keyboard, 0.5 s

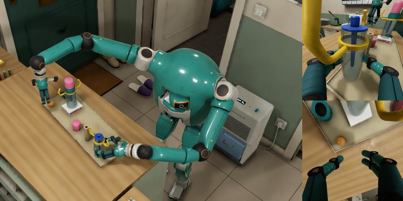R -475 1384 1364, 1 100 -1, 36 -1 -93, 44, tips 0 -31 145, 12 30 147, -12 30 147. L -159 1423 1089, -92 25 31, 32 0 95, 48, tips 0 33 145, 12 -32 146, -12 -33 146. Base. Camera 1500, 4 71 70, 100 -6 0

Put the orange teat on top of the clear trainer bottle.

R> d6 f37 w37 L> x15
